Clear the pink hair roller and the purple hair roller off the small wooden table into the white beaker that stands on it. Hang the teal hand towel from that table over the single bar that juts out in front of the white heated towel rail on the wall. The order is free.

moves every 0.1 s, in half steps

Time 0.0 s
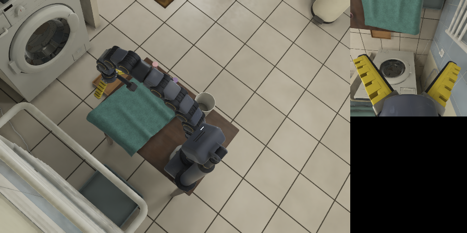C570 R478752363498600501438500421088e519695339

hold
R505508509
R514522522500500500496
R525540541
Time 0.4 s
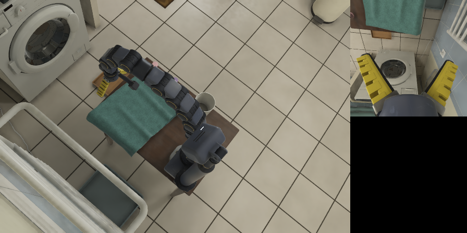C570 R480755366498600501438500421084e519696340

R535558557500500500496
R542568566
R542568569500500500497
R542568571
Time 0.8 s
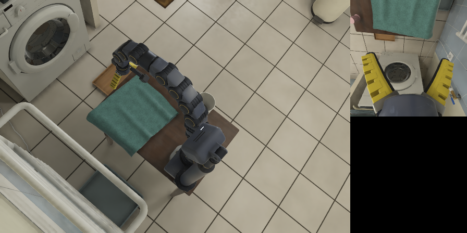C570 R489770381498600500438499421079e523701351

R542568571502500501496
R542568569
R543568567500500500496
R545570568
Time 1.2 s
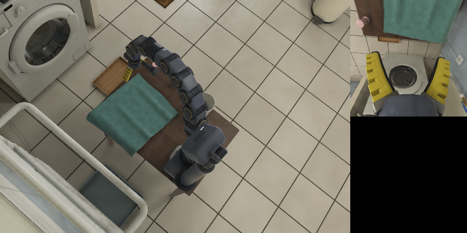C570 R499786396498600500439499421073e526709364

R542570569502500501496
R542568566
R542570569501500498496
R542568569
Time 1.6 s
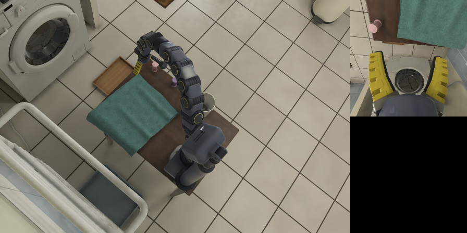C570 R508801412498600501439500421067e530719378

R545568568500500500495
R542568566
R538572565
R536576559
